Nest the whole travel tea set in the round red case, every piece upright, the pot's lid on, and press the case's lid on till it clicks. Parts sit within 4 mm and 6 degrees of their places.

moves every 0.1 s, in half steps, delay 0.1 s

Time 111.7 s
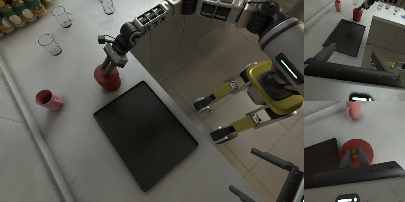C569 R445647340437567461448501585025e539610403 L559608241436555554568507573110e641631201

R502500501
hold
R500498500
R500482500
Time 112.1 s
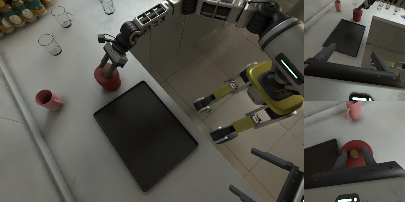C569 R444646340436566460448501585048e539609403 L559607241436555554568507573110e641631201

R504462502
R515444510
R531432519
R551442532
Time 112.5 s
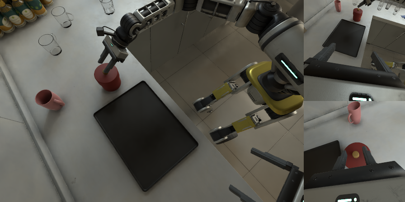C569 R447637342436566460448501585048e539607405 L559608241436555554568507573110e641631201

R566458539
R561470539
R547478532
R525490517
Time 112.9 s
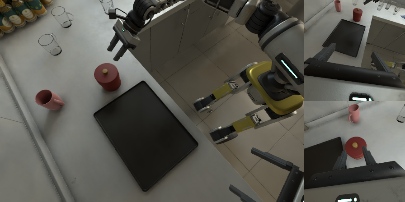C569 R460628350436566460448500585048e547603417 L559607241436555554568507573110e641631201

hold
R500502500
hold
hold
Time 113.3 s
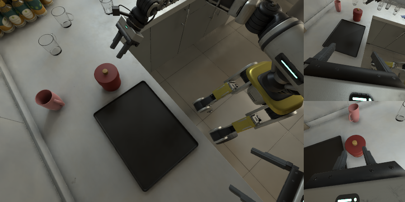C569 R462627351436566460448501585048e549603420 L559608241436555554568507573110e641631201

hold
hold
hold
hold
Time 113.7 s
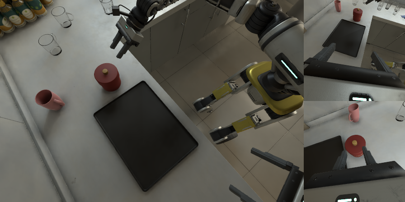C569 R462627351436566460448501585048e549603420 L559608241436555554568507573110e641631201

hold
hold
hold
hold
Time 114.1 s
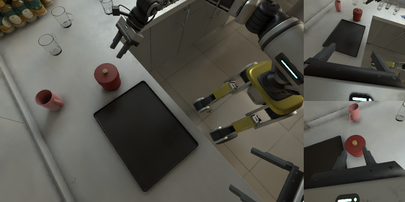C569 R462627351436566460448501585048e549603420 L559608241436555554568507573110e641631201

done
